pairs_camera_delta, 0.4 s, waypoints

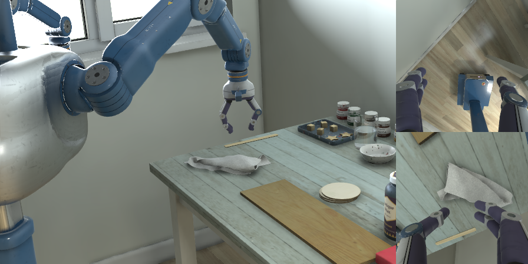R 128 -17 1885, 8 94 35, -100 7 3, 46, tips 0 -32 145, 12 31 146, -12 31 146. L -439 -123 2117, 7 94 34, 95 4 -32, 126, tips 0 75 145, 12 -74 147, -12 -74 147. Camera 759, -8 -94 -34

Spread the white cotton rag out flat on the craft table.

R: position x=+8 y=-3 z=-2 rotation rx=-0.1 ry=-1.8 rz=-1.1 grip=-1 thumb thumb_x=+0 thumb_y=+0 thumb_z=+0 index index_x=+0 index_y=+0 index_z=+0 middle middle_x=+0 middle_y=+0 middle_z=+0 | L: position x=+0 y=+0 z=+0 rotation rx=+0.1 ry=+0.0 rz=+0.0
